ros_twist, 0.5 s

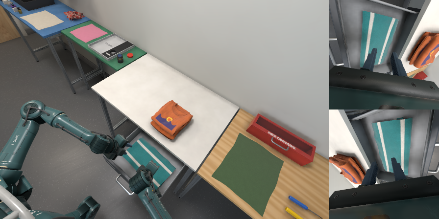R 497 -83 872, 50 14 -85, -86 1 -51, 36. L 492 84 871, 49 -13 -86, 87 -1 49, 36. Base. Camera 297 -231 1690, 51 33 -80, 63 -77 9

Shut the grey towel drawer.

right_twist: {linear: {x: -0.097, y: -0.017, z: -0.011}, angular: {x: -0.07, y: 0.10, z: -0.03}}
right_gripper: {position: 0.007}
left_twist: {linear: {x: -0.018, y: 0.043, z: 0.028}, angular: {x: 0.02, y: 0.01, z: 0.00}}
left_gripper: {position: 0.075}
cmd_vel: {linear: {x: 0.000, y: 0.000}, angular: {z: 0.000}}
